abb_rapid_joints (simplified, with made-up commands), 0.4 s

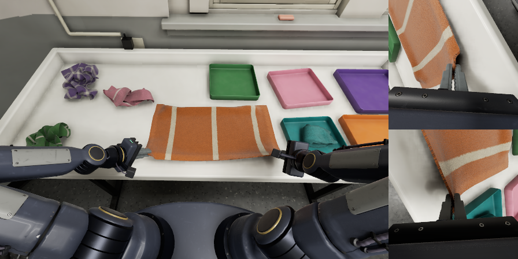R joints 41 12 6 143 -19 -13 -102, 352 -330 51, 56 0 -83, 82 -17 55, 4. L joints 67 30 49 142 -12 -3 -154, 359 182 49, 46 -49 -74, -54 51 -67, 4. Torso joints 528. Base. Head 0 56. Camera 42 0 680, 56 0 -83, 0 -100 0
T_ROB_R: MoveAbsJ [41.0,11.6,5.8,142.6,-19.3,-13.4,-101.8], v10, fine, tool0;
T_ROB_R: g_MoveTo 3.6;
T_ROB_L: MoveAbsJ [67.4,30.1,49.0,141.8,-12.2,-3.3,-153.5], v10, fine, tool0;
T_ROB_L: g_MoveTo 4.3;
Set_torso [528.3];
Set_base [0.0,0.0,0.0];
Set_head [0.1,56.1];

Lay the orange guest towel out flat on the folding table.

T_ROB_R: MoveAbsJ [47.3,16.6,4.8,145.9,-25.7,-21.5,-102.0], v100, fine, tool0;
T_ROB_R: g_MoveTo 5.2;
T_ROB_L: MoveAbsJ [64.5,33.2,39.2,146.0,-22.6,-11.8,-151.0], v100, fine, tool0;
T_ROB_L: g_MoveTo 2.8;
Set_head [0.0,56.1];
